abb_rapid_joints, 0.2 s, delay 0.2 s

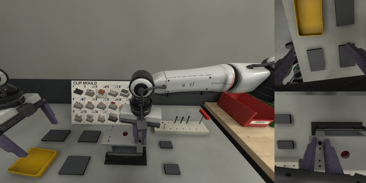R joints 107 17 -98 104 -74 83 96, 383 -14 159, 0 0 -100, 18 98 0, 17. L joints 133 75 -124 110 -78 93 -60, 393 394 179, 0 0 -100, 100 -4 0, 128. Torso joints 394. Base. Camera 160 -1 527, 86 -1 -51, -1 -100 0
T_ROB_R: MoveAbsJ [107.4,16.6,-97.8,104.1,-74.5,83.3,95.7], vmax, fine, tool0;
T_ROB_R: g_MoveTo 17.5;
T_ROB_L: MoveAbsJ [132.7,75.0,-124.2,109.8,-77.9,93.3,-60.1], vmax, fine, tool0;
T_ROB_L: g_MoveTo 128.0;
Set_torso [394.0];
Set_base [0.0,0.0,0.0];

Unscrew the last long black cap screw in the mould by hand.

T_ROB_R: MoveAbsJ [111.0,15.9,-101.8,104.0,-71.8,79.8,143.6], vmax, fine, tool0;
T_ROB_L: MoveAbsJ [132.6,75.1,-124.2,109.9,-78.0,93.2,-60.1], vmax, fine, tool0;
